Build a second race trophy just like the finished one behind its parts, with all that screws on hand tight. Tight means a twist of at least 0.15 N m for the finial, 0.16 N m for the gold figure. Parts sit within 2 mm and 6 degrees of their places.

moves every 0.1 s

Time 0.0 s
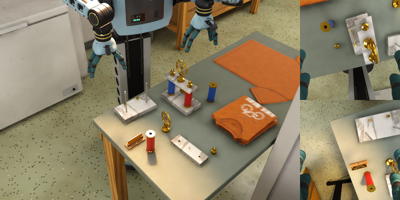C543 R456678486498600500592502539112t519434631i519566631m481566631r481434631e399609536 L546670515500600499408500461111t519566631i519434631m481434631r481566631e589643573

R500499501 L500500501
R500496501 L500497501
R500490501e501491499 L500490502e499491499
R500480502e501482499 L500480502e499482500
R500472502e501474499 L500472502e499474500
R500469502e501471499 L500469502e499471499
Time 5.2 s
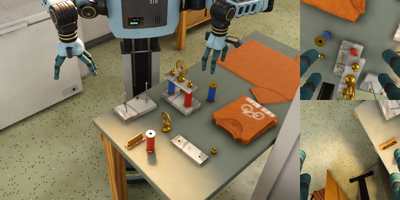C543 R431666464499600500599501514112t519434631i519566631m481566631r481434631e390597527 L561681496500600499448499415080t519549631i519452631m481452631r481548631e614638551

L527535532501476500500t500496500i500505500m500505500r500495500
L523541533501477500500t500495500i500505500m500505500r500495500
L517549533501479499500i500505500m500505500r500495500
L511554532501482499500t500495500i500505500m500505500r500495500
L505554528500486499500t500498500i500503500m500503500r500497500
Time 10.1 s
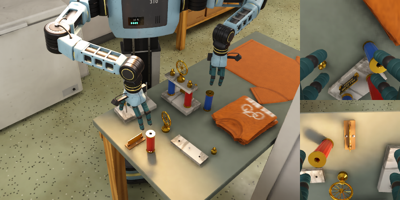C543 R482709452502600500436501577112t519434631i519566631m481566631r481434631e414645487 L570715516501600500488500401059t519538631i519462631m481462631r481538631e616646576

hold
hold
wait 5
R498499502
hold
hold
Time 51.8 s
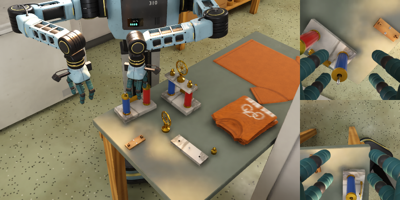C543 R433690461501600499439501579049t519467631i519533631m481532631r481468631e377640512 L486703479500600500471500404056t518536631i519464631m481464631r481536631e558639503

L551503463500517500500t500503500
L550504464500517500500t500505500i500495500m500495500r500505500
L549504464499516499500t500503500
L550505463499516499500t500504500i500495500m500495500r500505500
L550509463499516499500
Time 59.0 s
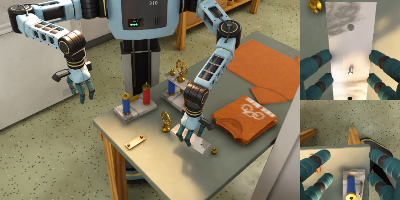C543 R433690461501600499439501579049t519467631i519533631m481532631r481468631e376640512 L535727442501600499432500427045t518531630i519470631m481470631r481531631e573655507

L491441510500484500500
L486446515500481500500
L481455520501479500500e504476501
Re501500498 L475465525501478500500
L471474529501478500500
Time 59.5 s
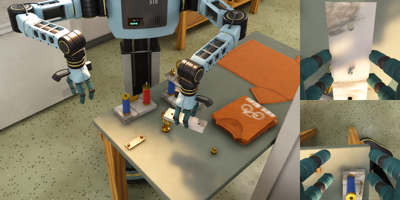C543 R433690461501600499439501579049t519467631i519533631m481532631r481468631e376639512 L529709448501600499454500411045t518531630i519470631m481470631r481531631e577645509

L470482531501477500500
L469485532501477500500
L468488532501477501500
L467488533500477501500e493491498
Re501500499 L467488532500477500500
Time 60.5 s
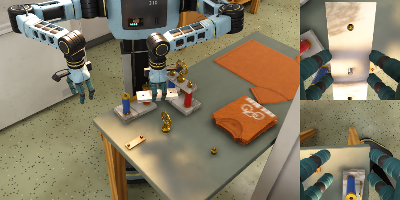C543 R433690461501600499439501579049t519467631i519533631m481532631r481468631e376640512 L503700473501600500517499401045t518531630i519470631m481470631r481531631e572637507

L466494542500478500500
L465495545501478500500
L464497547501478500500
L464498547501478501500
L468503543500480501500
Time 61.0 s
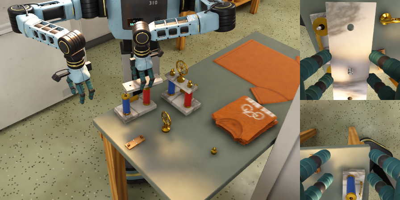C543 R433690461501600499439501579049t519467631i519533631m481532631r481468631e376640512 L488699490501600500546500411045t518531630i519470631m481470631r481531631e564634505

L473508537500483500500
L483513525500489500500
L492515514
L498512506
hold
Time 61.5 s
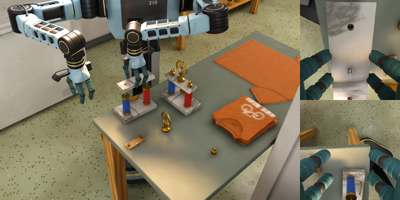C543 R433690461501600499439501579049t519467631i519533631m481532631r481468631e377640512 L482704498501600500557499418045t518531630i519470631m481470631r481531631e557635504

hold
hold
hold
L501504501
L501509501
L501512501
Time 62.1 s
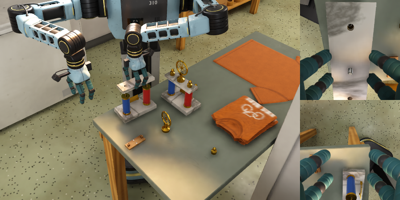C543 R433690461501600499439501579049t519467631i519533631m481532631r481468631e376640512 L482706498501600500557500418045t518531630i519470631m481470631r481531631e557636503

L500512501
L500508501
hold
hold
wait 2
L501498502500499500500
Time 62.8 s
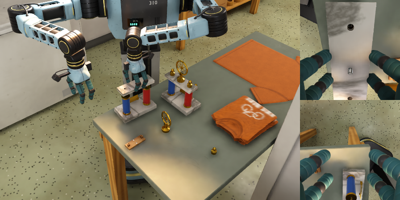C543 R433690461501600499439501579049t519467631i519533631m481532631r481468631e376640512 L482709498501600500557500418045t518531630i519470631m481470631r481531631e556638503

hold
L501499502
L501500502
L501501502
L501501502
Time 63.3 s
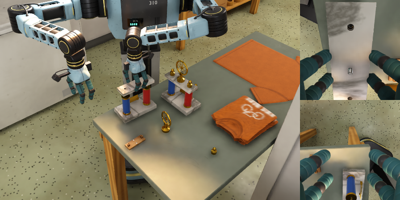C543 R433690461501600499439501579049t519467631i519533631m481532631r481468631e376640512 L482709498501600500557500418045t518531630i519470631m481470631r481531631e556638503

L501502502
L501502502
hold
L501501501
L501500501
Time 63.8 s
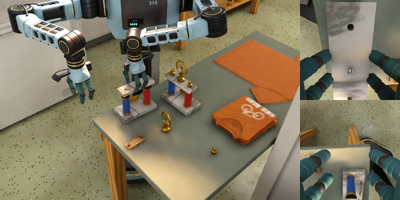C543 R433690461501600499439501579049t519467631i519533631m481532631r481468631e376640512 L482711499501600500557500418045t518531630i519470631m481470631r481531631e556638503

hold
hold
L501500501
L501501501
L501503501
L501505501
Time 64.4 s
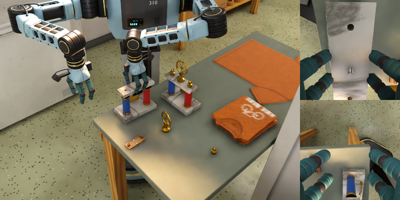C543 R433690461501600499439501579049t519467631i519533631m481532631r481468631e376640512 L482712499501600500557500418045t518531630i519470631m481470631r481531631e556639503

L500507502
L500507502
L500507502
L501506502
L501505501
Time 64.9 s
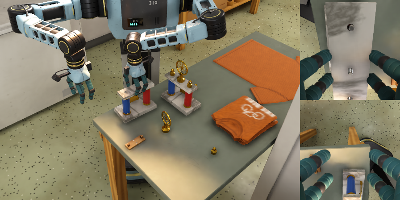C543 R433690461501600499439501579049t519467631i519533631m481532631r481468631e376640512 L482715499501600500557500418045t518531630i519470631m481470631r481531631e556640503

hold
L501501501
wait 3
L501499501t500489498i500519495m500519495r500481495
Lt500500499i500501500m500500501r500501500
Lt500502500i500498500m500498500r500502500
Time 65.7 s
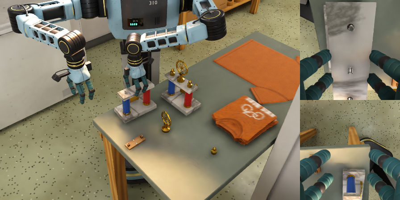C543 R433690461501600499439501579049t519467631i519533631m481532631r481468631e376640512 L482716499501600500557500418047t518532630i519469631m481469631r481532631e556641503

Lt500504500i500496500m500496500r500504500
Lt500510501i500489500m500489500r500510500
Lt500511501i500489500m500489500r500510500
Lt500507501i500492500m500492500r500507500
L501500502t500502500i500497500
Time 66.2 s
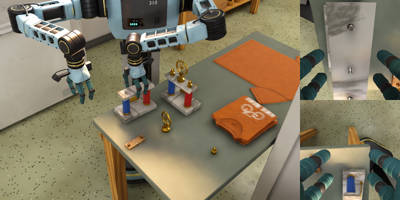C543 R433690461501600499439501579049t519467631i519533631m481532631r481468631e376640512 L482716499501600500557500418069t518544631i519458631m481458631r481542631e556641503

Lm500499500
hold
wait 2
L501490501
L502479500i500499500m500499500r500501500
L506463497
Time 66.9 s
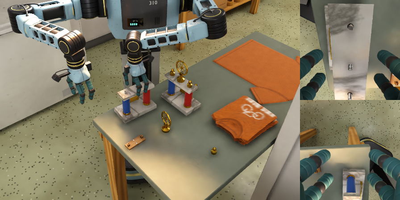C543 R433690461501600499439501579049t519467631i519533631m481532631r481468631e377640512 L482712499501600500557500418070t518543631i519457631m481457631r481543631e556640503

L512455492t500503500i500497500m500497500r500503500
L525462482i500497500
L537476473t500505500i500495500m500495500r500505500
L546491467
L550498463t500505500i500495500m500495500r500505500
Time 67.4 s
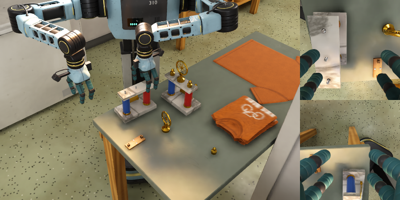C543 R433690462501600499439501579049t519467631i519533631m481532631r481468631e377640512 L494701489500600500557500418080t518548631i519452631m481452631r481548631e566635506

L551501462500499500500t500503500
L552501462t500504500i500495500m500495500r500505500
L552501463t500503500
L553501464t500505500i500495500m500495500r500505500
L553502465
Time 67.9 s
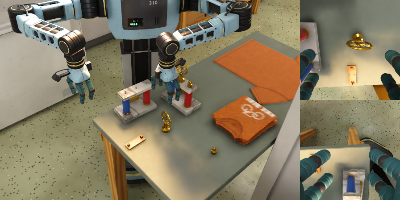C543 R433690462501600499439501579049t519467631i519533631m481532631r481468631e376640512 L512702475500600501558501419090t518554631i519447631m481447631r481553631e580636511

L553504465t500505500i500495500m500495500r500505500
L551507465t500503500
L550511465t500504500i500495500m500495500r500505500
L549517465
L548522466t500503500i500496500m500496500r500504500
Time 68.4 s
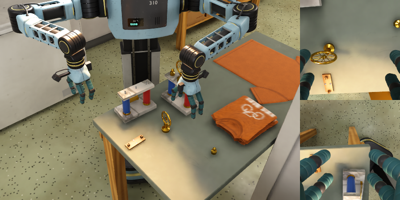C543 R433690462501600499439501579049t519467631i519533631m481532631r481468631e376640512 L535706459500600501558501419104t518560631i519440631m481440631r481560631e587640515

L546528467t500502500
L544532468t500503500i500497500m500497500r500503500
L543535469
L542535470t500503500i500497500m500497500r500503500
L538533472
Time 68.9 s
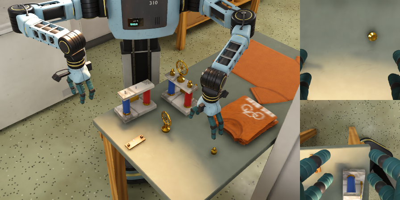C543 R433690461501600499439501579049t519467631i519533631m481532631r481468631e376640512 L552719446500600502558501419111t518565631i519436631m481435631r481564631e586646514

L534529475t500502500i500498500r500502500
L527523480m500499500
L521517485
L513510491
hold
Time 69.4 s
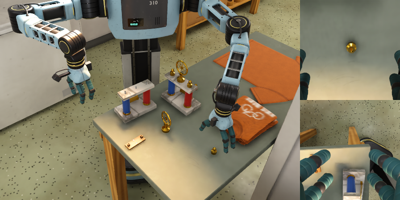C543 R433690461501600499439501579049t519467631i519533631m481532631r481468631e376640512 L562727439500600501558501419111t518566631i519434631m481434631r481566631e582652511

hold
hold
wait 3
L499500501
hold
hold
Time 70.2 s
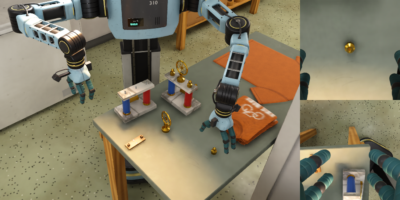C543 R433690462501600499439501579049t519467631i519533631m481532631r481468631e376640512 L562727438501600500558500419111t518566631i519434631m481434631r481566631e581653511

hold
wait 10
L501503502t500488500i500512500m500512500r500488500
L501507502
L500512502t500489500i500511500m500511500r500489500
L500514501t500489499i500510499m500510499r500489499
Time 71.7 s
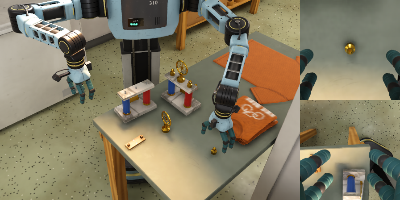C543 R433690462501600499439501579049t519467631i519533631m481532631r481468631e376640512 L562729439501600501558500419093t518554631i519445631m481445632r481555631e581654511

L499514501t500488500i500511500m500510500r500489500
L499512501t500488500i500511500m500510500r500488500
L499510502t500488500i500512500m500511500r500488500
L500507502t500488500i500511500m500511500r500488500
Lt500488500i500511500m500511500r500488500
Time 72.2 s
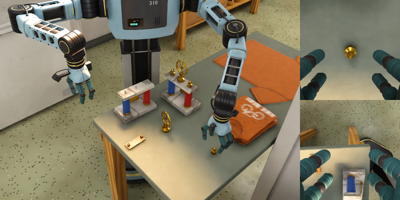C543 R433690462501600499439501579049t519467631i519533631m481532631r481468631e376640512 L562734438501600501558500419059t518536631i519461631m481460631r481538631e580656511

Lt500493500i500512500m500511500r500488500
Lt500495500i500510500m500511500r500495500
Lt500497500i500505500m500505500r500495500
Lt500499500i500501500r500499500
Lt500494499i500509498m500509498r500489498
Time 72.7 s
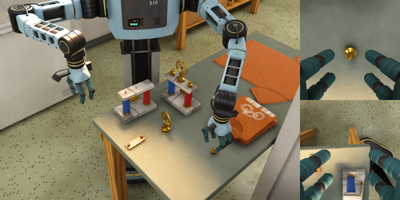C543 R433690462501600499439501579049t519467631i519533631m481532631r481468631e376640512 L562735439501600500558500419039t518527631i519472631m481471632r481528631e579656511

L500500501500499500500t500497499i500506499m500506499r500495499
L499501500500497500500t500491498i500514497m500514497r500487497
L497504498500493500500t500494499i500509498m500509498r500492498
L495506496500490500500t500499500i500502499m500502499r500498499
L494509494500487500500t500506501i500492501m500493501r500507501
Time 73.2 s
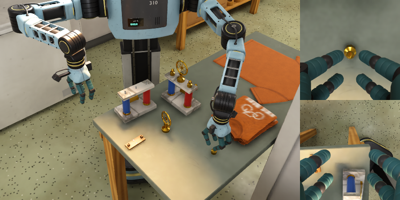C543 R433690462501600499439501579049t519467631i519533631m481532631r481468631e376640512 L561736438500600501563500422019t518519630i519484629m481483629r481517629e578657510

L493510493500486500500t500508501i500489502m500490502r500510502
L494513494500487500500t500505501i500492502m500493502r500507502
L496515496499490500500i500496501
L498517499499494500500t500499500i500500501m500500501r500500501
L499516500
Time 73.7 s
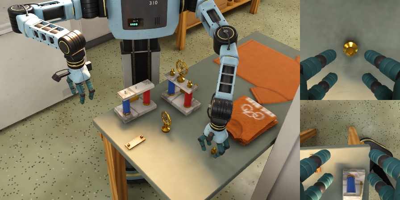C543 R433690461501600499439501579049t519467631i519533631m481532631r481468631e376640512 L559741435500600501574501433035t518526631i519474631m481474631r481526631e570661508

L500514501t500498500i500504499m500504499r500496499
L500511501t500494499i500510497m500511497r500490497
L501507501t500499501i500500499m500500499r500501500
Li500497501r500503501
Lm500495501
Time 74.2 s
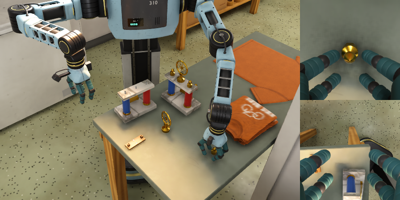C543 R433690461501600499439501579049t519467631i519533631m481532631r481468631e376640512 L559746435500600501575500434029t518523631i519478630m481478630r481522631e567664507

Lt500501500
Li500499500
hold
hold
hold
L501499503
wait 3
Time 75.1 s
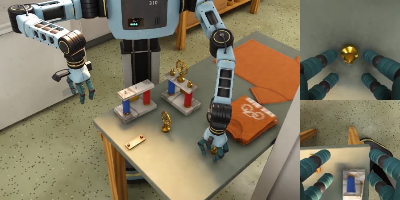C543 R433690462501600499439501579049t519467631i519533631m481532631r481468631e376640512 L559746435500600500575500434032t518524631i519475631m481476631r481524631e567664508

hold
L500500503t500499500i500502500m500501500r500499500
L500501503i500501500m500500501
L500502503t500494498i500508498m500508498r500491498
L500502502t500498500i500502500m500502500r500498500
L500501502t500493498i500510497m500510497r500490497
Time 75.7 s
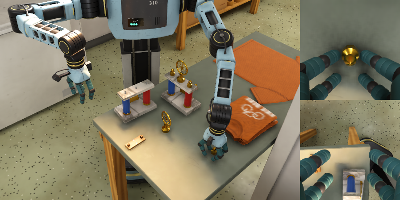C543 R433690462501600499439501579049t519467631i519533631m481532631r481468631e376640512 L559747435500600500575500434024t518521631i519480630m481480630r481520631e567664508

Lt500501501i500499501m500499501r500502501
Li500498501m500498501
Lt500502501m500502501r500498501
hold
Lr500495500
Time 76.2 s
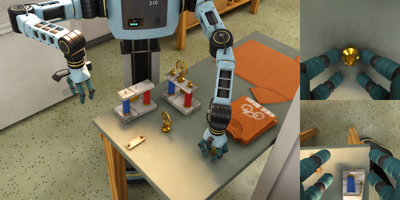C543 R433690462501600499439501579049t519467631i519533631m481532631r481468631e376640512 L559747435500600500575500434025t518521631i519479631m481483631r481517631e567664508

Lm500504500r500495500
Lm500504500r500496500
Lm500504500r500495500
Lm500504500r500495500
Lm500504500r500495500
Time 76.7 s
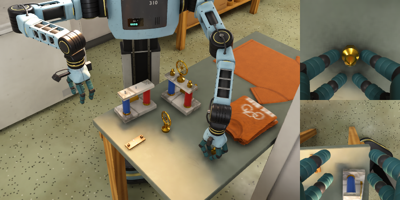C543 R433690462501600499439501579049t519467631i519533631m481532631r481468631e376640512 L559747435500600500575500434025t518521631i519479631m481489631r481510631e567664508

Lm500504500r500495500
Lm500504500r500495500
Lm500504500
Lm500504500
Lt500495498i500507498m500506497r500493496
Lt500486495i500519493m500517490r500481489
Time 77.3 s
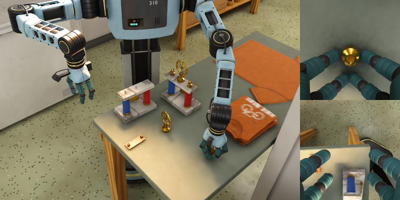C543 R433690462501600499439501579049t519467631i519533631m481532631r481468631e376640512 L559747435500600500575500434023t518520631i519480631m481493631r481506631e567664508

Lt500496500i500504500m500503500r500498500
Lt500499500i500503500m500505498r500495498
Lt500492497i500515494m500517491r500483491
Lt500483493i500527487m500527483r500472482
Lt500482492i500528485m500529481r500471480
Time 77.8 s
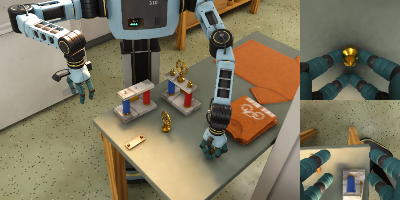C543 R433690462501600499439501579049t519467631i519533631m481532631r481468631e376640512 L559747435500600500575500434015t518516630i519484630m481494630r481504631e567664508

Lt500482492i500528486m500529481r500471480
Li500528485r500471480
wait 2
L501496502
L501492502
L500487502500499500500
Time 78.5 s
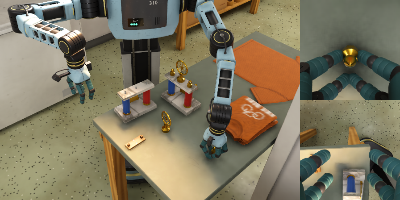C543 R433690461501600499439501579049t519467631i519533631m481532631r481468631e376640512 L559746435500600500575500434015t518516630i519485630m481494630r481504631e568664508

L499480503
L497466504500498500500
L494452506500497500500
L485445512500496500500
L475446517501495500500
